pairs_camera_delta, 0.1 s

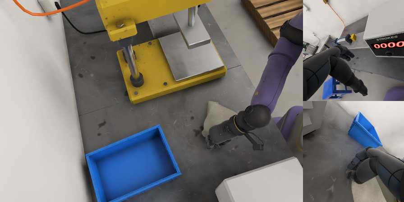R 229 151 858, 10 45 89, -99 15 4, 6, tips 16 25 106, 26 47 107, 7 47 107. L 528 222 547, 14 39 91, 47 -84 28, 83, tips 17 11 104, 26 -92 107, 7 -92 107. Camera 868, -11 -45 -89

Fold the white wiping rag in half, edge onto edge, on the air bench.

R: position x=+0 y=+0 z=+2 rotation rx=+0.1 ry=+0.0 rz=+0.0 grip=-6 thumb thumb_x=+1 thumb_y=+6 thumb_z=+0 index index_x=+0 index_y=-5 index_z=+0 middle middle_x=+0 middle_y=-5 middle_z=+0 | L: position x=+0 y=+0 z=+0
